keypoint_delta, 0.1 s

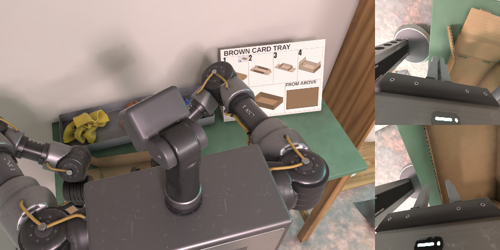R -135 1120 562, -26 97 -1, -17 -3 99, 39. L -320 1106 475, 0 100 0, -17 0 99, 5. Base. Camera 1203, -2 79 61, 100 2 0

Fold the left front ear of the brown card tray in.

R497533505500498500503502486 L483509493499500505501500496 B500500500
